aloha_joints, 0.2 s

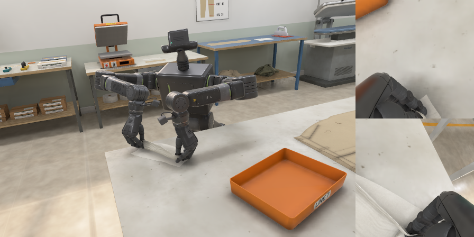R joints 118 15 -97 84 -94 82 -101, 564 3 873, -29 9 -95, 95 -13 -30, 0, tips 15 43 124, 23 50 126, 6 47 126, -13 47 122, -28 49 109. L joints 121 33 -104 78 98 -94 125, 603 192 873, -5 -47 -88, -13 -87 48, 0, tips 16 -47 125, 25 -54 127, 4 -51 126, -13 -47 121, -28 -48 109. Torso joints 144. Camera 1380 584 1407, -83 -40 -39, -42 91 -6
[2.110, 0.581, -1.808, 1.360, 1.705, -1.637, 2.180, 0.00, 0.016, -0.047, 0.125, 0.025, -0.054, 0.127, 0.004, -0.051, 0.126, -0.013, -0.047, 0.121, -0.028, -0.048, 0.109, 2.067, 0.265, -1.693, 1.472, -1.634, 1.428, -1.765, 0.00, 0.015, 0.043, 0.124, 0.023, 0.050, 0.126, 0.006, 0.047, 0.126, -0.013, 0.047, 0.122, -0.028, 0.049, 0.109, 0.144]

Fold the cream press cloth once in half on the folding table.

[2.100, 0.551, -1.809, 1.311, 1.710, -1.652, 2.157, 0.00, 0.019, -0.079, 0.109, 0.019, -0.034, 0.118, 0.005, -0.042, 0.121, -0.013, -0.048, 0.121, -0.028, -0.048, 0.109, 2.049, 0.257, -1.683, 1.404, -1.599, 1.433, -1.835, 0.00, 0.019, 0.072, 0.110, 0.019, 0.033, 0.118, 0.005, 0.038, 0.121, -0.013, 0.047, 0.122, -0.028, 0.049, 0.109, 0.144]
